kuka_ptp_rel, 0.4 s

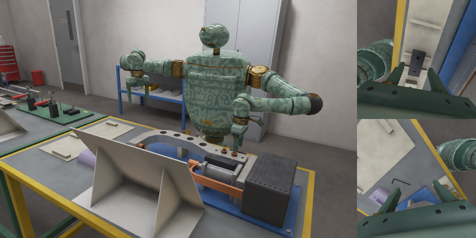R joints 110 66 -85 120 145 -125 39, 418 -301 207, 0 0 -100, -87 50 0, 84. L joints 78 58 -79 128 112 -111 11, 388 235 49, -1 0 -100, 100 -6 -1, 60. Torso joints 279. Base. Camera 1356 418 545, -83 -43 -36, -46 89 2

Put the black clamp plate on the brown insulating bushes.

L: PTP_REL {A1 -0.53, A2 -0.06, A3 -0.07, A4 -0.14, A5 -0.74, A6 0.37, A7 -0.26}
